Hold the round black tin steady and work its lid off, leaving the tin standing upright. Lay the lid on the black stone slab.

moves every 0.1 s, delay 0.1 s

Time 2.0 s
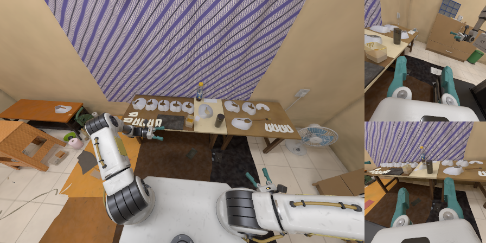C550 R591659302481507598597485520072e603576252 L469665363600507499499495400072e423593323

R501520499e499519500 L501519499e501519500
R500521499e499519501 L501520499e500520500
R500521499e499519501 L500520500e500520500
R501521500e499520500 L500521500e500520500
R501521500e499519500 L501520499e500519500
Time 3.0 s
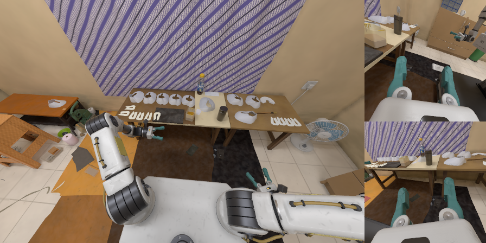C550 R591658302481507598597485520072e603575252 L469664363600507499499495400072e423593323

R500506499 L500505499
hold
hold
L501502500
hold
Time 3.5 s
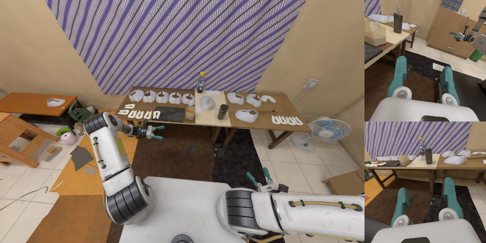C550 R591657302481507598597485520072e602575252 L469662363600507499499495400072e423592322

R501502500
R503503505497502500500 L507499502500498502500
R506504513493504499500 L516498505499496503500
R509505521489507498500 L526496509498494505500
R511506527486508497500 L531495512498492506500
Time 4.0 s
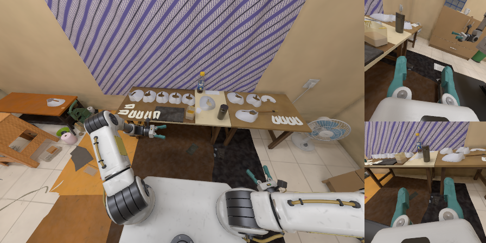C550 R593658306485514598597485517072e601573254 L474662365600509502503494400072e424590322

R513507530484509497500 L536494513498491507500
R513507532483510497500 L538494514497491508500
R513507536483510497500 L540493515497490509500
R512508539483509496500 L539493515498490509500
R511508543484508496500 L539492514498490508500
